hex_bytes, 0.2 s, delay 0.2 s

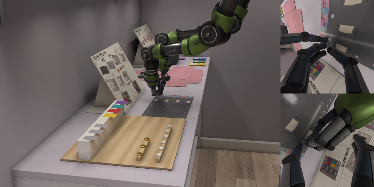R 45 479 1721, -49 72 -49, -67 -67 -31, 126, tips 0 -75 145, 12 74 147, -12 74 147. L 69 514 1716, 17 72 67, -18 69 -70, 1, tips 0 9 145, 12 -9 147, -12 -9 147. Base. Camera 562, -1 29 96, 100 3 0

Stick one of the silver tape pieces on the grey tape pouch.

8007FA7FE8008008000008008008008008008008008008008078978177B57FD804FE6800800800800800800800800800800800800
